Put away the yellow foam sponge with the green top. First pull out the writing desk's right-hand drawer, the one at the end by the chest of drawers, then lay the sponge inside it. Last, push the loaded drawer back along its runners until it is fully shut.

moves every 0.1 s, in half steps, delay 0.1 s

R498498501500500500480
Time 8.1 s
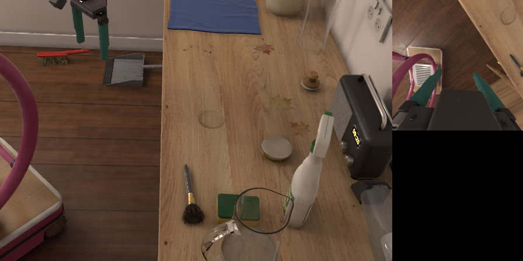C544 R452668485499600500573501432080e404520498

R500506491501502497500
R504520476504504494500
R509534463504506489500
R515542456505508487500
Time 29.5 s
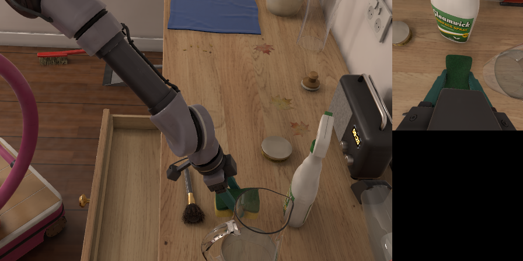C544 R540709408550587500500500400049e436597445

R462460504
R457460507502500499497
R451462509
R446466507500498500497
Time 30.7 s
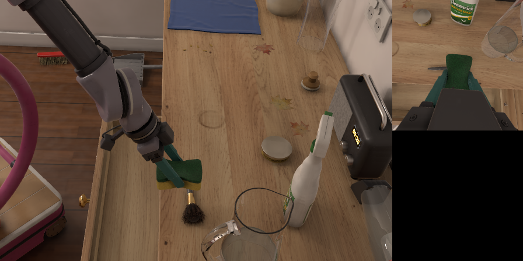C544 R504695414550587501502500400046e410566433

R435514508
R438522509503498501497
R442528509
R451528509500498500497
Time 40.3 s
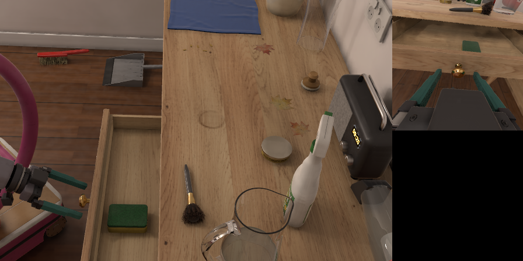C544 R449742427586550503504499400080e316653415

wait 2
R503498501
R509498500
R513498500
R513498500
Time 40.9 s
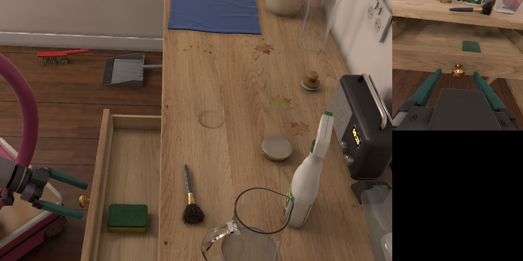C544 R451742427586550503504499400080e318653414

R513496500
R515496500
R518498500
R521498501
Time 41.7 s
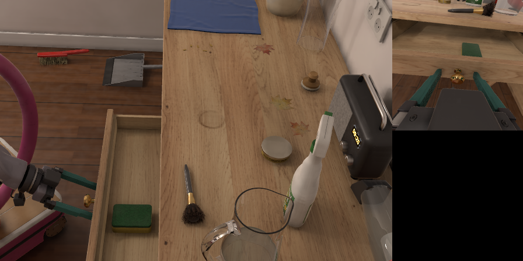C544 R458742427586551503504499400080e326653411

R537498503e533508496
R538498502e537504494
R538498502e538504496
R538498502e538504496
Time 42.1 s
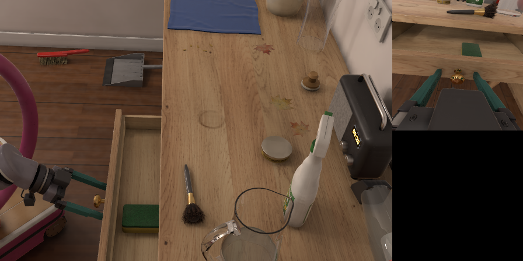C544 R464742428586551503504500400080e333653410

R538498502e538504496
R538498502e539504497
R538498502e539504497
R541498503e539504497
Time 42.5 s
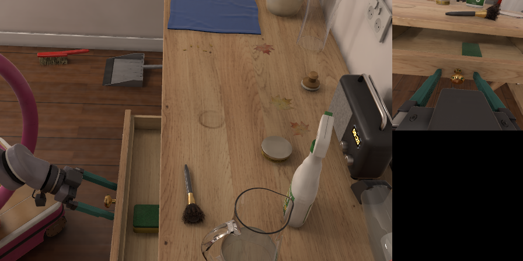C544 R471742428586551503504500400080e340653409

R541498503e539504499
R541498503e539504499
R541498503e539504499
R541498503e540504501
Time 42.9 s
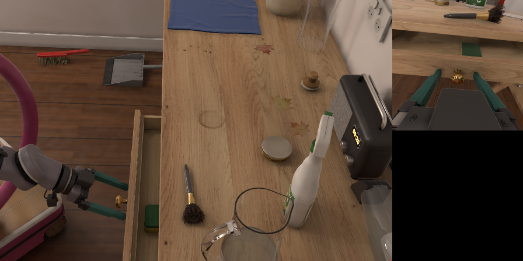C544 R478742428586551504504500400080e347653409

R538498502e538504502
R538498502e536504501
R538498502e535504504
R538498502e535506504
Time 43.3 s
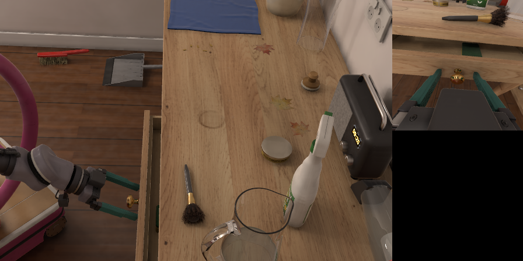C544 R484742428586551503504500400080e354653409

R536500501e533506504
R534500502e533506504
R533500500e533504504
R533498500
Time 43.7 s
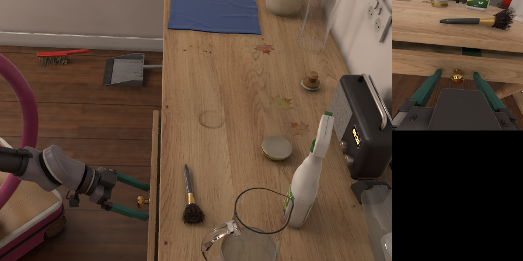C544 R490742428586551503504500400080e358654409

R531498501
R529496502
R527496501
R527496501
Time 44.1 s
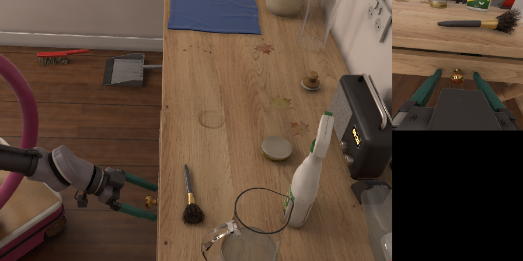C544 R495742428586551503504500400080e364653410

R525496502
R525496502
R521496501
R519496502
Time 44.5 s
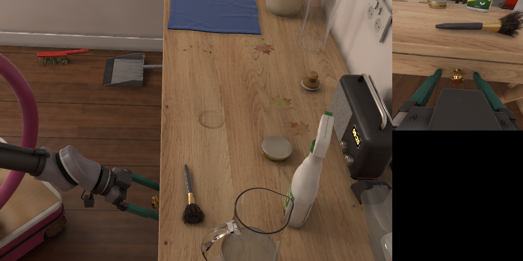C544 R499742428586551503504500400080e367653410

hold
R512496501
hold
hold
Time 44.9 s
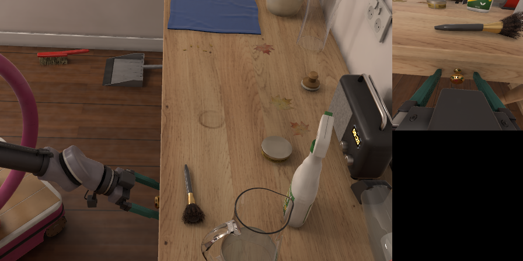C544 R500742428586551503504500400080e368653410

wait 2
R509496500
R512496501
R512496501
R512496501
hold
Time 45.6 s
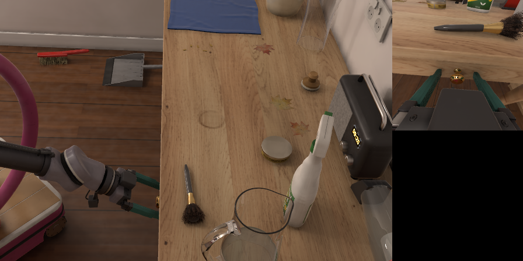C544 R501742428586551503504500400080e369653410

R512496501
R513496500
R513496500
R513496500
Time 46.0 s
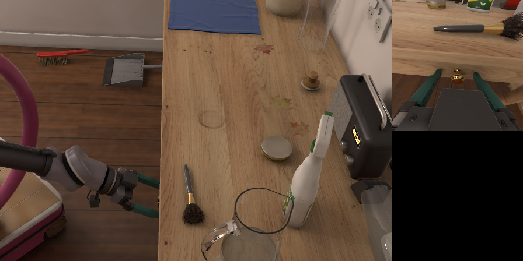C544 R502742429586551503504500400080e370653411

R513496500
R515496500
R513496500
R513498500
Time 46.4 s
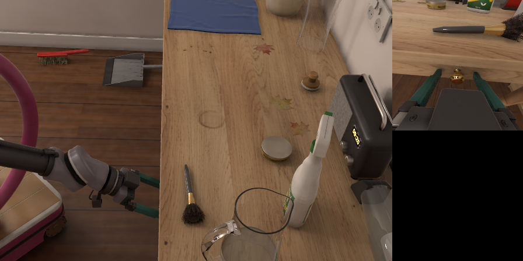C544 R503742429586551503504500400080e371653411

R513498500
R513496500
R512496501
R512496501
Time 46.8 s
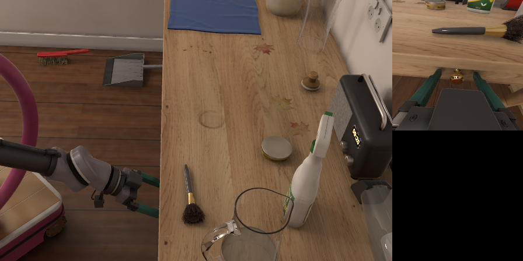C544 R504742429586551503504500400080e372653411

R513496500
R515496500
R518496500
R500496500
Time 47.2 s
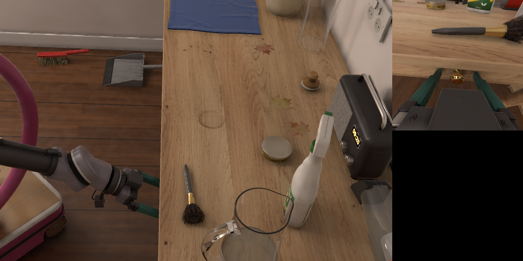C544 R505742429586551503504500400080e373653411

hold
hold
hold
hold
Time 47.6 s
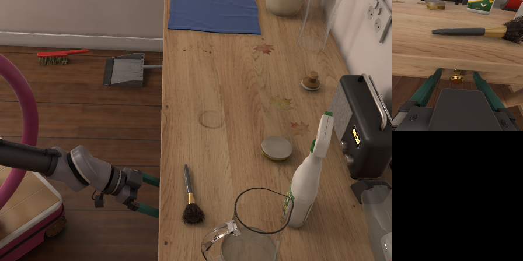C544 R505742429586550503504499400080e372653411

hold
R492496502
R480492500
R471488498
R466486498
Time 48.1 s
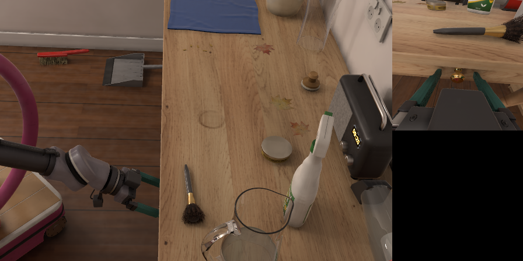C544 R502741428586550503504499400080e369652410

R461484501
R456480501
R453474500
R453470498
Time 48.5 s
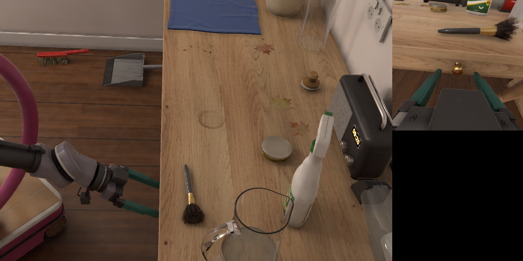C544 R495739428586550503504499400080e364649408

R451468499502498499500
R449466500
R451464499
R453460498
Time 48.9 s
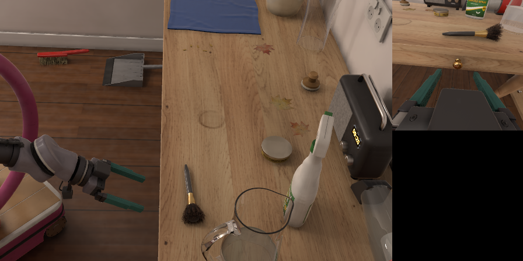C544 R483731428586550504505500400080e351641405

R457462498
R460466499
R467470500
R473476499
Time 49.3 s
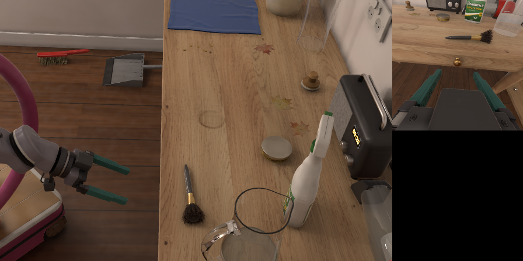C544 R476725428586550504505500400080e345636404

R485484500
hold
hold
hold
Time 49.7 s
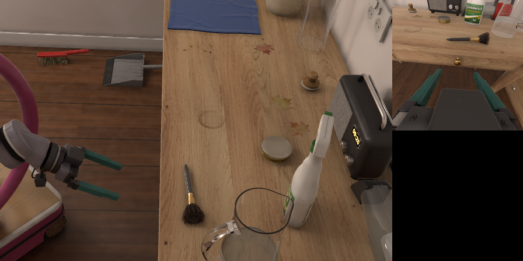C544 R472722428586550504505500400080e342632404

hold
hold
hold
hold
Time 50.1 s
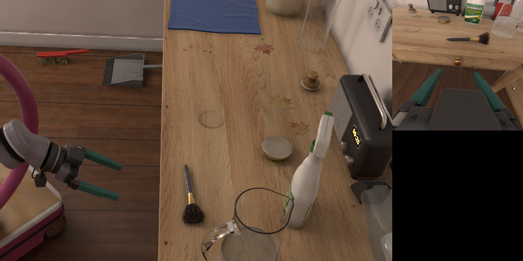C544 R472722428586550504505500400080e342633404

hold
hold
hold
hold
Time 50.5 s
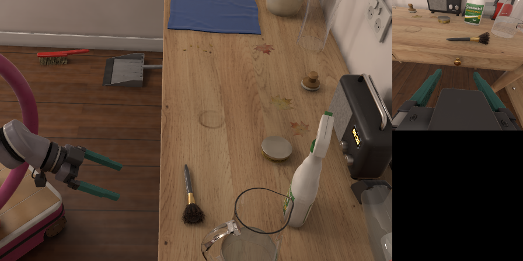C544 R472722428586550504505500400080e342633404

done
